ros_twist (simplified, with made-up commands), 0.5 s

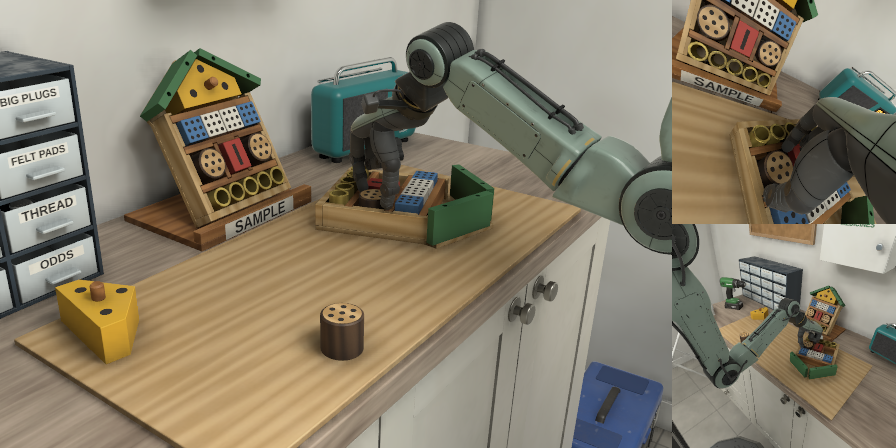R 577 -22 73, 1 0 -100, 93 -38 1, 35, tips 19 18 149, 19 92 150, 8 54 76, -13 51 67. Base. Camera -58 805 469, 60 -69 -40, -76 -65 0

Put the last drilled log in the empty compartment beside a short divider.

twist: {linear: {x: -0.060, y: 0.091, z: 0.064}, angular: {x: 0.01, y: 0.01, z: 0.06}}
gripper: {position: 0.041}
thumb: {thumb_x: 0.000, thumb_y: -0.009, thumb_z: 0.000}
index: {index_x: 0.000, index_y: 0.012, index_z: 0.000}
middle: {middle_x: 0.000, middle_y: -0.002, middle_z: 0.026}
ring: {ring_x: 0.000, ring_y: -0.003, ring_z: 0.025}
cmd_vel: {linear: {x: 0.000, y: 0.000}, angular: {z: 0.000}}
